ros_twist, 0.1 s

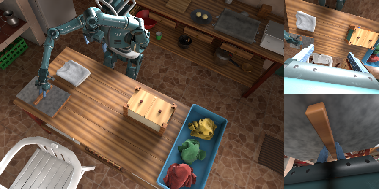R 680 -318 49, 50 0 -86, 0 100 0, 24. L 405 97 610, 0 0 -100, 0 100 0, 110. Base. Camera 1030 688 1548, -45 -19 -88, -48 87 6

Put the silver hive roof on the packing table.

right_twist: {linear: {x: -0.001, y: -0.003, z: -0.010}, angular: {x: -0.03, y: 0.00, z: 0.00}}
right_gripper: {position: 0.050}
left_twist: {linear: {x: 0.000, y: 0.000, z: 0.000}, angular: {x: 0.00, y: 0.00, z: 0.00}}
left_gripper: {position: 0.110}
cmd_vel: {linear: {x: 0.000, y: 0.000}, angular: {z: 0.00}}
